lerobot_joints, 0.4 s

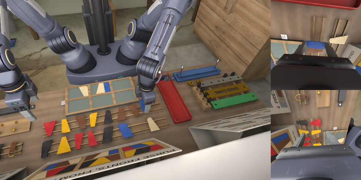R joints 8 14 5 95 -22 72 -86, 435 -302 161, 0 0 -100, -100 0 0, 75. L joints 0 34 21 106 -38 55 -46, 435 121 41, 0 0 -100, 100 0 0, 68. Torso joints 380. Camera 847 -46 674, -61 18 -77, 26 97 2
{"right_j1.pos": 8.2, "right_j2.pos": 13.6, "right_j3.pos": 5.3, "right_j4.pos": 95.3, "right_j5.pos": -22.2, "right_j6.pos": 71.6, "right_j7.pos": -85.7, "right_grip.pos": 68, "left_j1.pos": 0.2, "left_j2.pos": 33.7, "left_j3.pos": 20.5, "left_j4.pos": 106.2, "left_j5.pos": -37.8, "left_j6.pos": 55.0, "left_j7.pos": -46.3, "left_grip.pos": 61, "t1.pos": 380.1}

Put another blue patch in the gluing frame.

{"right_j1.pos": 8.1, "right_j2.pos": 13.6, "right_j3.pos": 5.4, "right_j4.pos": 95.2, "right_j5.pos": -22.2, "right_j6.pos": 71.7, "right_j7.pos": -85.7, "right_grip.pos": 68, "left_j1.pos": -3.9, "left_j2.pos": 34.4, "left_j3.pos": 22.8, "left_j4.pos": 107.5, "left_j5.pos": -38.2, "left_j6.pos": 55.8, "left_j7.pos": -39.7, "left_grip.pos": 59, "t1.pos": 379.6}
